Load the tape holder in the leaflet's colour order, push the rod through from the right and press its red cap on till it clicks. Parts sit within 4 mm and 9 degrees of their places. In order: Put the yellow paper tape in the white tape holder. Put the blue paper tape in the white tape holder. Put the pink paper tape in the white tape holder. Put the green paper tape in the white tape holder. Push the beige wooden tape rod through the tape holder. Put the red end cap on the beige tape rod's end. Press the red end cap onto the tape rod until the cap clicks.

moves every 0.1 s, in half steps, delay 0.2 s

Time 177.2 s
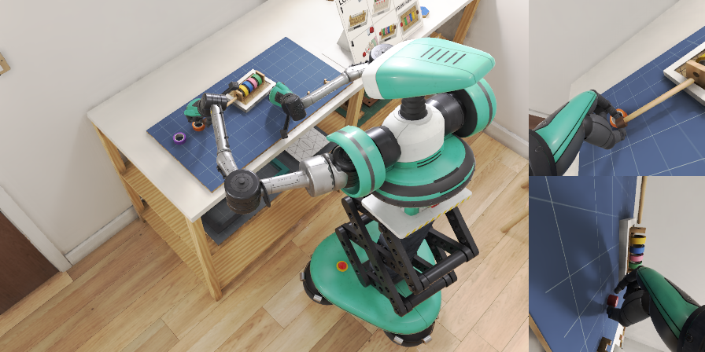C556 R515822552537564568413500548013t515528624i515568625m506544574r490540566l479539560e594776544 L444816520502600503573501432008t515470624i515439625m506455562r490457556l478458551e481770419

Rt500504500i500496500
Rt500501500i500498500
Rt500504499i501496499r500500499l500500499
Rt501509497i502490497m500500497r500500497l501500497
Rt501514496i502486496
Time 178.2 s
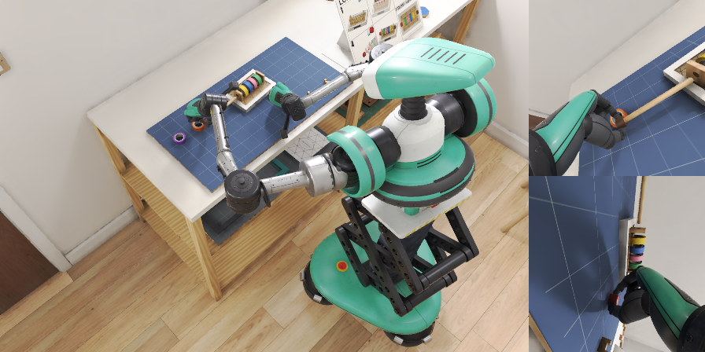C556 R515822552537564568412500548006t515533624i516564625m506544570r490540562l479539555e594776544 L444816520502600503573501432008t515470624i515439625m506455562r490457556l478458551e481770419

Rt500504499i500497499r500500498
Rt500502500i500498500m500500501r500500501l500500501
Rt500500499i499500500
Rt500499500i500501500
Rt500498500i500501500
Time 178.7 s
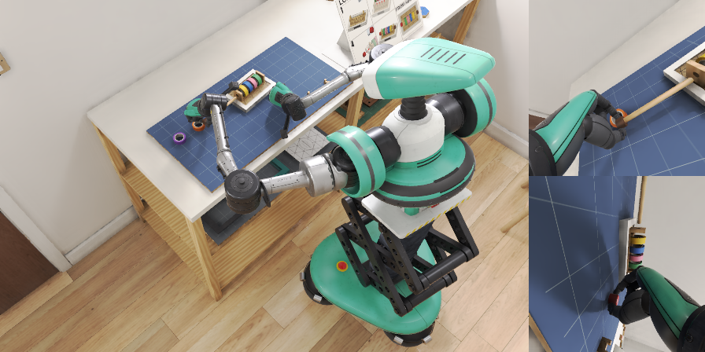C556 R515822552537564568412500548008t515532624i515565625m506544567r490540560l479539554e594776544 L444816520502600503573501432008t515470624i515439625m506455562r490457556l478458551e481770419

Rt500498500i500502500l501500500
Rt500497500i500503500
Rt500495500i500502500m500500502r500500502l500500501
Rm500499503r500500503l500500502
Rt500497500m500499504r500501503
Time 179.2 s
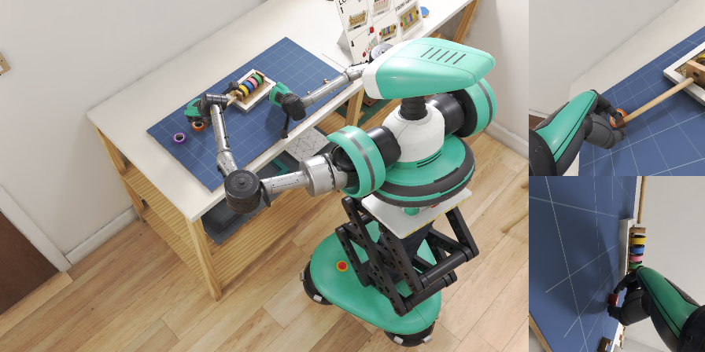C556 R515822552537564568412500548012t515529624i515568625m506544568r490540561l479539555e594776544 L444816520502600503573501432008t515470624i515439625m506455562r490457556l478458551e481770419

Rr500500502l500500502
Rm500500502r500500502l500500502
Rm500501502r500500502
Rl500500502
hold
Rt500502500i499498500
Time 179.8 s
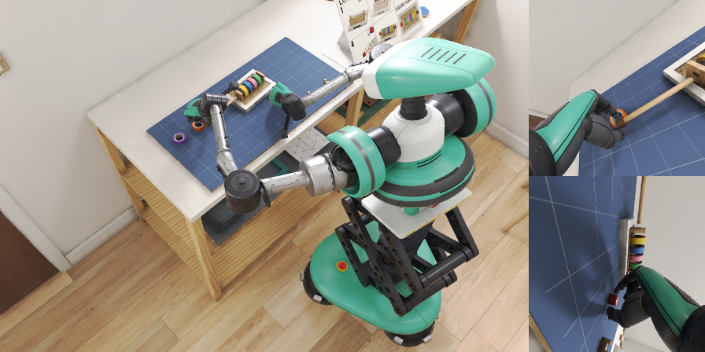C556 R515822552537564568412500548016t515525624i515569625m506543574r490540566l478539559e594776544 L444816520502600503573501432008t515470624i515439625m506455562r490457556l478458551e481770419

Rt500504500i499496500
Ri500495500
Rt500504500i500495500
Rt500503500i501495500
Rt500503500i501495500
Ri501495498
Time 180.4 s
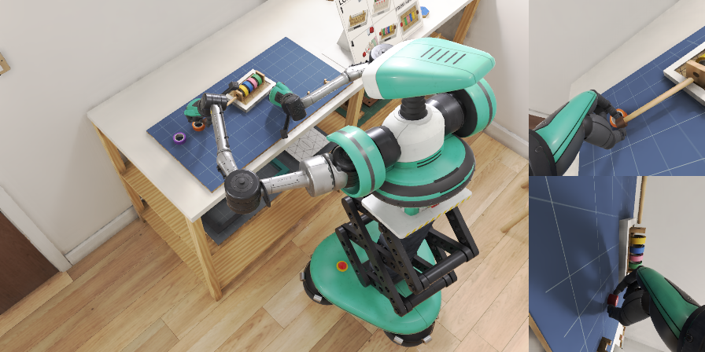C556 R515822552537564568412500548009t515529624i515563626m506544574r490540566l478539560e594776544 L444816520502600503573501432008t515470624i515439625m506455562r490457556l478458551e481770419

Rt501509498i501490497m500500497r500500498l501500498
Rt502514495i502487495r500500497
Rm500500497l501500497
Rt501515496i502487496m500500497r500500497
Rt501512497i501489497m500500497r500500497l501500498
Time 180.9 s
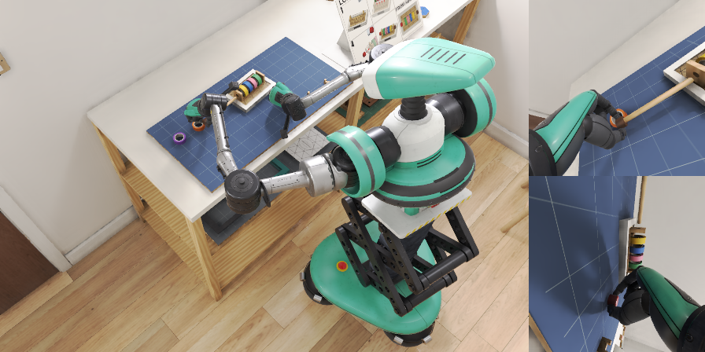C556 R515822552537564568412500548007t515530624i516561625m507544571r491540563l479539557e594776544 L444816520502600503573501432008t515470624i515439625m506455562r490457556l478458551e481770419

Rt501508499i501494499m500500497l500500498
Rt501506499i501494499m500500497r499500497l500500498
Rm500500497l500500498
Rr500501498l500501498
hold
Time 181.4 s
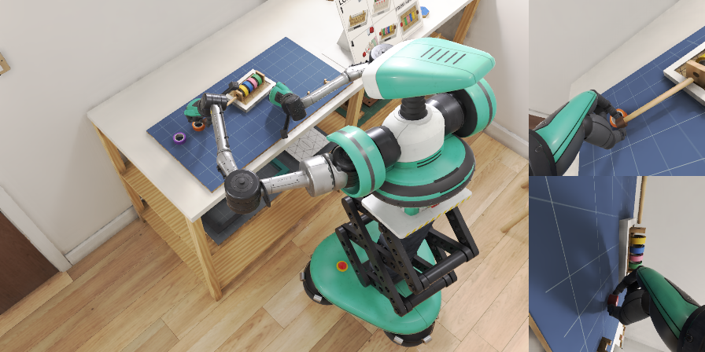C556 R515822552537564568412500548008t515530624i516562626m507544566r490540559l479540554e594776544 L444816520502600503573501432008t515470624i515439625m506455562r490457556l478458551e481770419

hold
Rt500503499i500497499
Rt500501500i500500501r500499500l500499501
Rt500499500i500501500
Rt500498500i500501500
Rt500498500i500502499
Rt500497500i500503500
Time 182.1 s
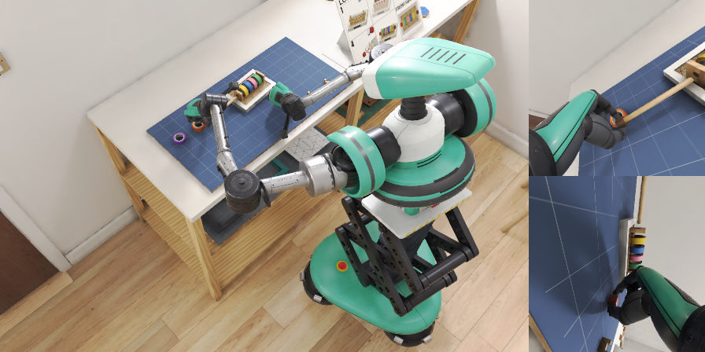C556 R515822552537564568412500548010t515529624i516563626m507544565r491540558l478539554e594776544 L444816520502600503573501432008t515470624i515439625m506455562r490457556l478458551e481770419

Rt500495500i499506500m500500502r500500502l500500502
Rt500497500
Ri500503499m500498504r499501504
Rm500498504r500500504l500500502
Rm500499504r500500504
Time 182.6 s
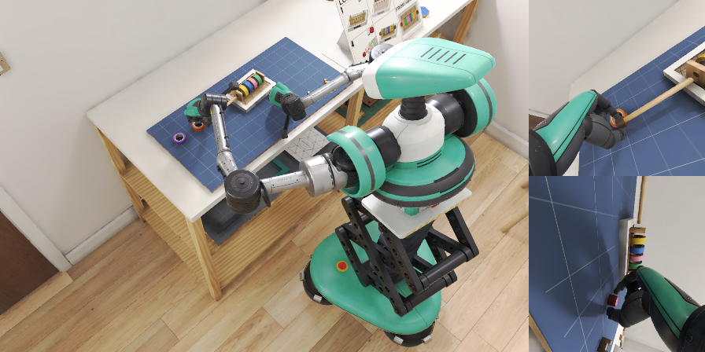C556 R515822552537564568412500548017t514524624i515569626m507544567r491540560l478539555e594776544 L444816520502600503573501432008t515470624i515439625m506455562r490457556l478458551e481770419

Rm499501504r500500502l501500502
Rm499502503r500500502
Rm500501502l500500502
Rl500500502
Rm500500501
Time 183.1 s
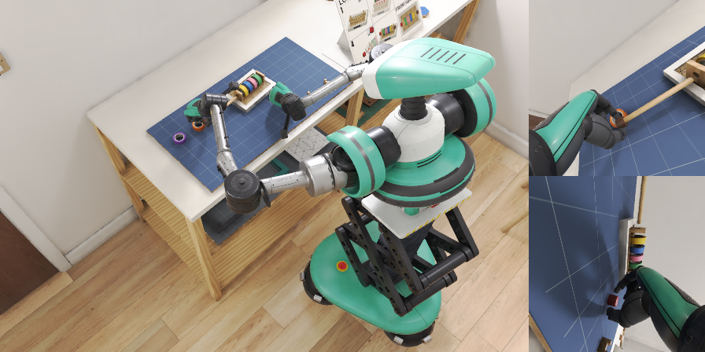C556 R515822552537564568412500548018t514524624i516570625m506543573r490540565l479539558e594776544 L444816520502600503573501432008t515470624i515439625m506455562r490457556l478458551e481770419

hold
Rt500505500i499496500
hold
Rt501505500i500496500
Rt500505500i500495500
Rt500504500
Rt500504500i500495500
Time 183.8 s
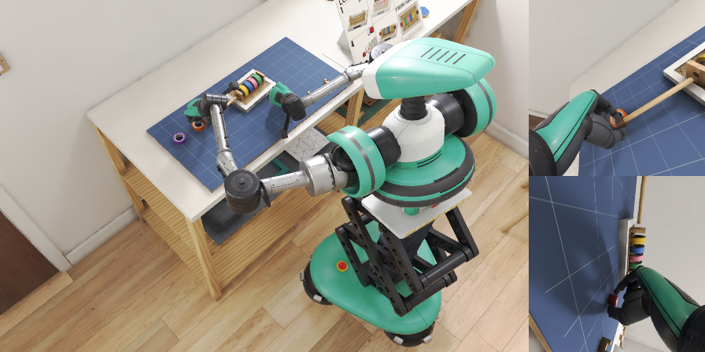C556 R515822552537564568412500548010t515529624i515566625m506543574r490540566l479539560e594776544 L444816520502600503573501432008t515470624i515439625m506455562r490457556l478458551e481770419

Rt501503499i501496499
Rt501509497i501491497m500500498r500500498l500500498
Rt501514495i502487495m500500497r500500497l501500497
Rm500500497
Rt501514496i502487497m500500497r500500497l501501497
